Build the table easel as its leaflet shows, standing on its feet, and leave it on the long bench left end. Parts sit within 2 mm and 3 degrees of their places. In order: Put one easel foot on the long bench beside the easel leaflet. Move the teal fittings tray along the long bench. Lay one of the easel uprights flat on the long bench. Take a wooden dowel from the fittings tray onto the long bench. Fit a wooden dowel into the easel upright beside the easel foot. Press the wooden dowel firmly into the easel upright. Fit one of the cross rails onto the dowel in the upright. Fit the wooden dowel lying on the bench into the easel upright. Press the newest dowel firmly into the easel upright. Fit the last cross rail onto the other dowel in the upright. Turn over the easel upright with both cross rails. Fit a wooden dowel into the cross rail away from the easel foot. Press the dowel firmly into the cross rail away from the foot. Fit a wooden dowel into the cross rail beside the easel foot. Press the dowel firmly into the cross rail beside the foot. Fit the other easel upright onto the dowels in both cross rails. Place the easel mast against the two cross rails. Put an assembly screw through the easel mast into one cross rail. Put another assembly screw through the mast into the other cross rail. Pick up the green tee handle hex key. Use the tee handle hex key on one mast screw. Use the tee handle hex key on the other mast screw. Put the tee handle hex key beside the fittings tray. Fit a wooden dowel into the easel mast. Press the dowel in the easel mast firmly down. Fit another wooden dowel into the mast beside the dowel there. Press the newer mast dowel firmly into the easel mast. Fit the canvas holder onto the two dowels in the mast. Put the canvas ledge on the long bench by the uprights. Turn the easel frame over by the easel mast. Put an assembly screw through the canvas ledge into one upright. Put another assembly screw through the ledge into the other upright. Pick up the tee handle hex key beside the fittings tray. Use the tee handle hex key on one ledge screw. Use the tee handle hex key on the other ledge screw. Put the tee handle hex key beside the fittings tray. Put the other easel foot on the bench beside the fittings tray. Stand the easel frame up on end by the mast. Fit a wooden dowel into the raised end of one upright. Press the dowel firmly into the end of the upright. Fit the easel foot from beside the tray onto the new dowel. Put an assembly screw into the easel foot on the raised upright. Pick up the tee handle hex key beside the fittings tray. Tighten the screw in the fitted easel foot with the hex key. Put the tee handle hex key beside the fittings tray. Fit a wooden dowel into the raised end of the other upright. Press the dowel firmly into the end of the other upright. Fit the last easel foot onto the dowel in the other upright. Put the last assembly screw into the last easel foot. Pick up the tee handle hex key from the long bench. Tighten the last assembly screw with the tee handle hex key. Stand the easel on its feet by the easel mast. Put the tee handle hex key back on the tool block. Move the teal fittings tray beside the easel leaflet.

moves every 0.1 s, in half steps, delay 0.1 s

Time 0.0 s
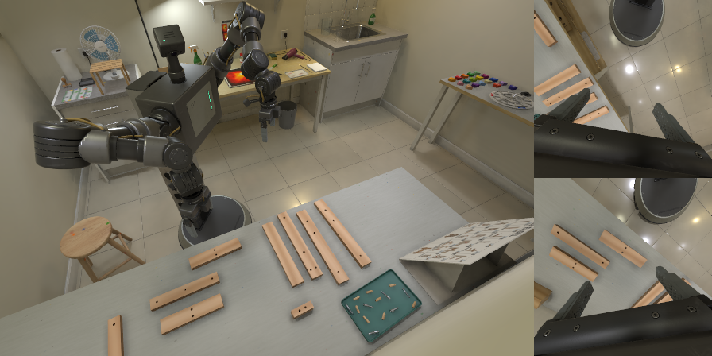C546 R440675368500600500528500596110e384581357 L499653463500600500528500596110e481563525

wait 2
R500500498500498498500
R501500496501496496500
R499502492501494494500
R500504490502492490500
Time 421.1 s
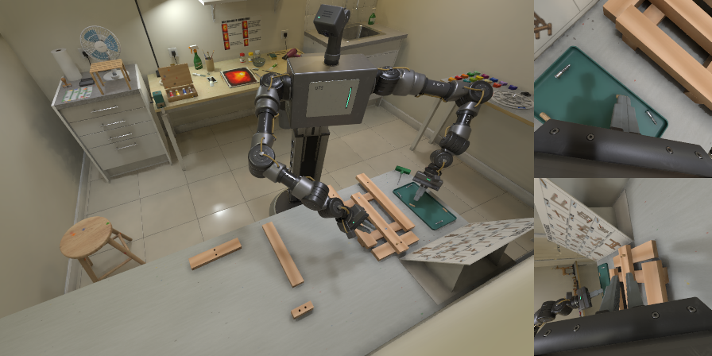C546 R599707375582557493443577471013e492651416 L675731430471589464422500562000e725632496

L501498496518474501500e493492470
R500500500 L503498496528456503500
L505496495538442505500
L503496496542436503500
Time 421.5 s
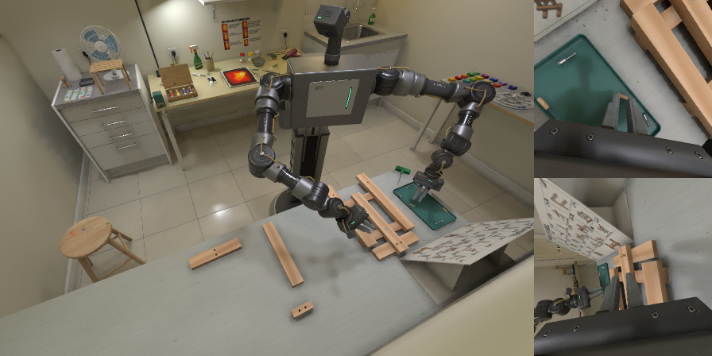C546 R599707375582557493443577471013e492651416 L676731429477593473408489538014e723631489

L503494496544434504500
L502494498544434504500e472486430
L500494498544432504500
L500494498546432504500
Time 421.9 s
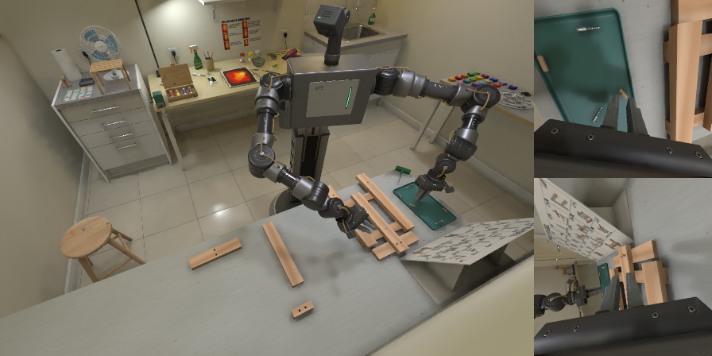C546 R599707375582557493443577471013e492651416 L676730429482598490402482496014e720629480

L498494498546432504500
L498494498544432504500
L496494497542434503500
L496496497540440503500
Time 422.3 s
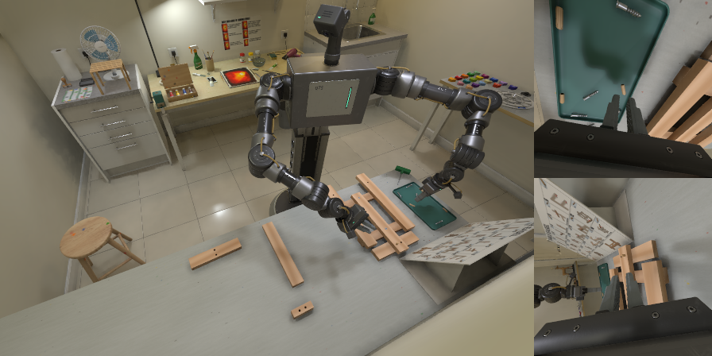C546 R599707375582557493443577471013e492651416 L676728428478597511416487447014e714629469

L496508497532452502500
L496528497522468502500
L498540500514480500500
L500538500
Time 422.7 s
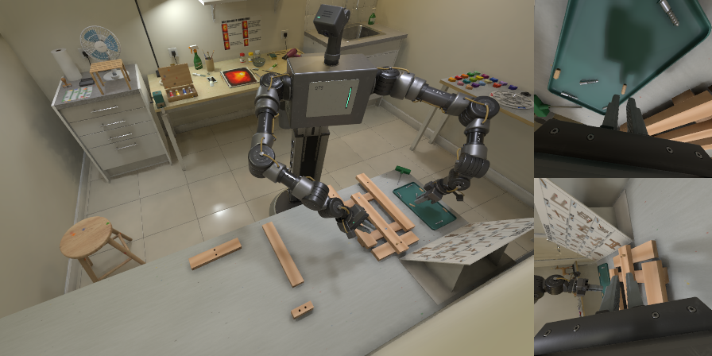C546 R599707375582557493443577471013e492651416 L675733428471593523437500422014e708634461

L500524502
hold
hold
hold
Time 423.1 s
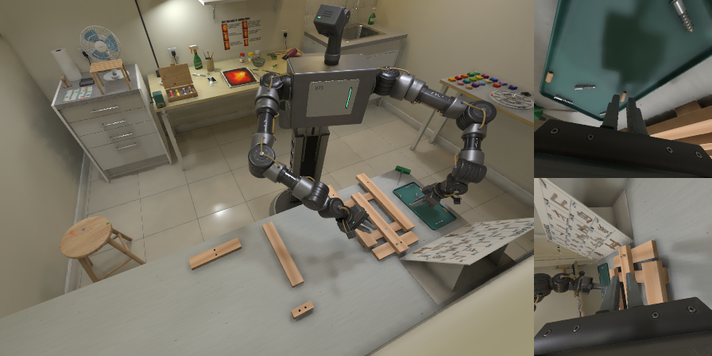C546 R599707375582557493443577471013e492651416 L675736428471593524438501422014e707636461

hold
L500504498
L500510498500502500500
L498516498
L498518500500502500500
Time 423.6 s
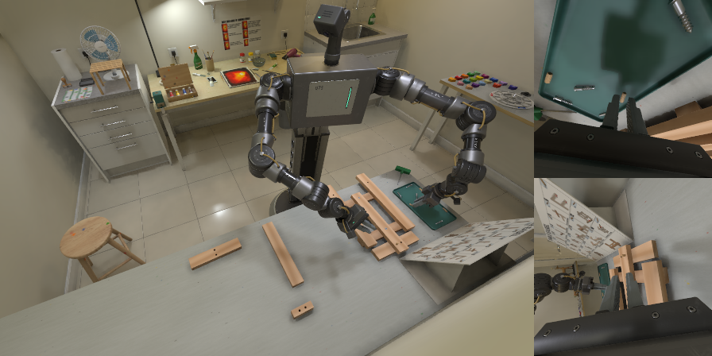C546 R599707375582557493443577471013e492651416 L675736428471593524437501422014e707636460

L498514500
L500510500
hold
hold
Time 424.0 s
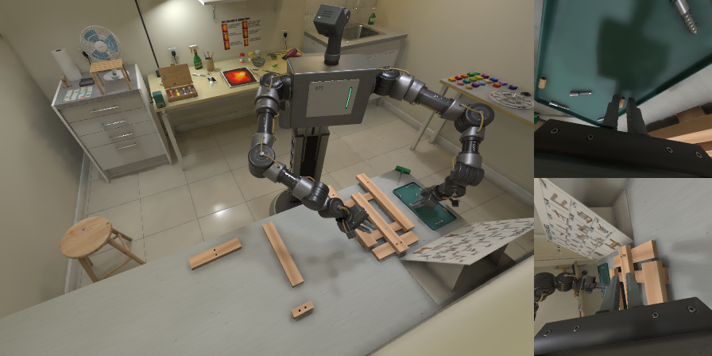C546 R599707375582557493443577471013e492651416 L675740427471593524437501423014e706638459

hold
L500500500500500500486
hold
hold
hold
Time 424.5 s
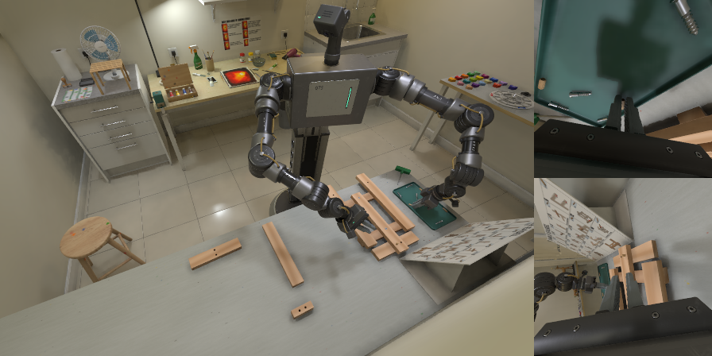C546 R599707375582557493443577471013e492651416 L675740427471593524437501423006e706638459

L500494500
L500482500
L499466496496502501500
L494454491490506500500e516466513
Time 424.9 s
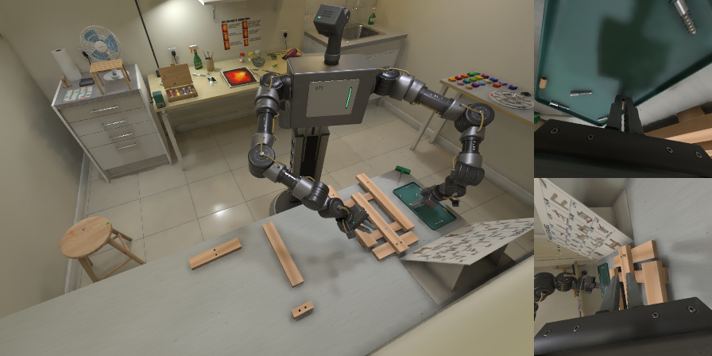C546 R599707375582557493443577471013e492651416 L675738427471593524437500423006e707636460

L486456477480516498500
L474468461466526496500
L463482447454534496500
L460490440446538496500
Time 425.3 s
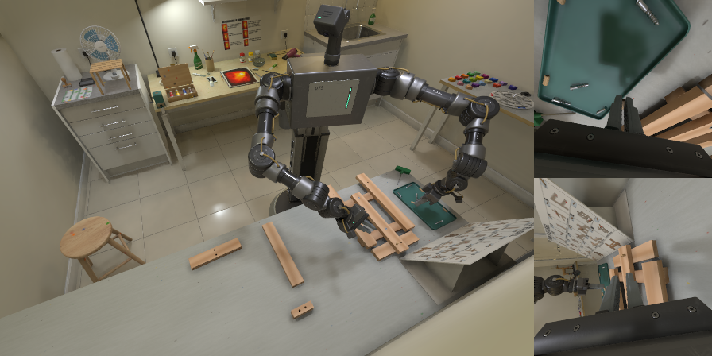C546 R599707376582557493443577471013e492651416 L673731423474596514429491430006e709632462

L458490438444540496500
L458490438444540496500
L458488438442540496500
L458488438444538496500
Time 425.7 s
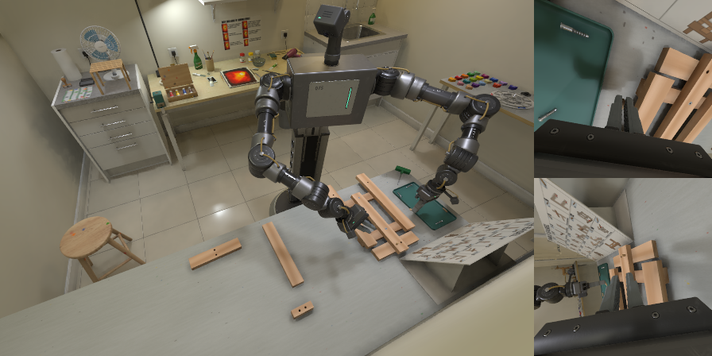C546 R599707375582557493443577471013e492651416 L663728409477596481412472463006e712632466

L456486437442538496500e509518518
L456484437444540496500e507520516
L458482440444540496500e505526515
L456482439442540496500e502536513
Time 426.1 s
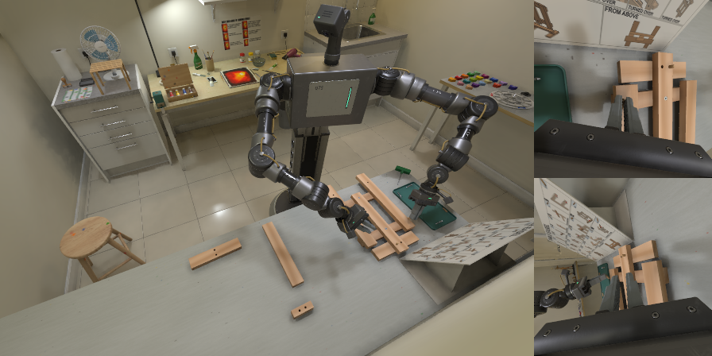C546 R599707375582557493443577471013e492651416 L655725397471584454405467500006e713636468

L456482439442540496500e497536506
L454484441444540496500
L454482441444540496500
L453482445443540498500
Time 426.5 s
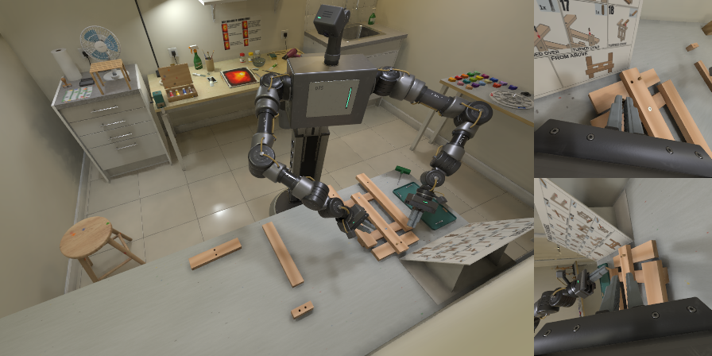C546 R599707375582557493443577471013e492651416 L647722386460566437409476532006e712642468

L458488452448536497500
L464498461456530496500
L474512473468522498500
L484526485480514500500
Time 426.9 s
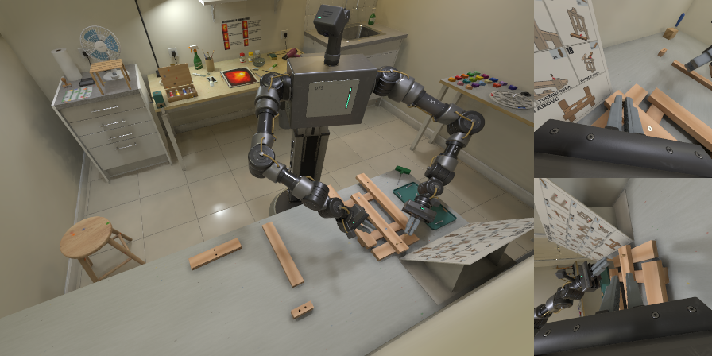C546 R599707375582557493443577471013e492651416 L639720376445544429419494559006e707650465

L493530493490506500500
L498524498
L498514500
hold
